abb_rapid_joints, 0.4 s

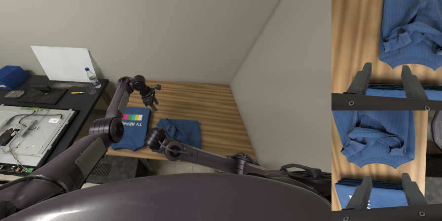R joints 17 20 -68 118 16 -103 154, 357 5 212, 34 -7 -94, -92 17 -34, 48. L joints 52 -8 5 34 -84 -77 -13, 595 18 211, -6 -37 -93, -98 17 0, 48. Torso joints 901. Base. Head -5 54. Camera 129 -5 802, 58 -5 -81, -9 -100 0
T_ROB_R: MoveAbsJ [17.2,20.0,-68.3,118.2,15.8,-102.6,153.6], vmax, fine, tool0;
T_ROB_R: g_MoveTo 48.2;
T_ROB_L: MoveAbsJ [52.2,-7.6,5.4,34.2,-84.4,-77.0,-13.2], vmax, fine, tool0;
T_ROB_L: g_MoveTo 48.0;
Set_torso [900.8];
Set_base [0.0,0.0,0.0];
Set_head [-5.1,54.0];

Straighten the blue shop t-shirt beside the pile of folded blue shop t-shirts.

T_ROB_R: MoveAbsJ [16.8,20.2,-67.7,118.4,15.9,-102.3,153.1], vmax, fine, tool0;
T_ROB_L: MoveAbsJ [52.4,-7.7,5.0,33.8,-83.5,-76.9,-13.8], vmax, fine, tool0;
Set_base [11.8,-61.1,7.8];
